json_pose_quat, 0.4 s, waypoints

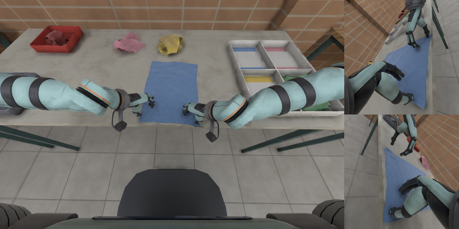R 400 -79 14, 4 4 -100, 70 71 5, 45, tips 13 11 104, 18 68 105, 3 68 105. L 418 105 47, 3 -3 -100, -71 71 -5, 45, tips 12 -11 104, 18 -68 105, 3 -68 105. Base. Head 0 49. Camera 192 1 447, 46 0 -89, 0 -100 0
{"right": {"position": [0.400, -0.079, 0.014], "rotation": [0.011, 0.377, 0.926, 0.024], "gripper": 0.045, "thumb": [0.013, 0.011, 0.104], "index": [0.018, 0.068, 0.105], "middle": [0.003, 0.068, 0.105]}, "left": {"position": [0.418, 0.105, 0.047], "rotation": [0.010, -0.382, 0.924, -0.021], "gripper": 0.045, "thumb": [0.012, -0.011, 0.104], "index": [0.018, -0.068, 0.105], "middle": [0.003, -0.068, 0.105]}, "base": [0.000, 0.000, 0.000], "head": [0.000, 0.849]}

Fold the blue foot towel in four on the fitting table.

{"right": {"position": [0.400, -0.079, 0.006], "rotation": [0.011, 0.378, 0.925, 0.025], "gripper": 0.037, "thumb": [0.013, 0.018, 0.104], "index": [0.018, 0.064, 0.105], "middle": [0.003, 0.065, 0.105]}, "left": {"position": [0.419, 0.105, 0.047], "gripper": 0.044, "index": [0.018, -0.067, 0.105]}, "base": [-0.001, 0.001, 0.000], "head": [-0.007, 0.850]}
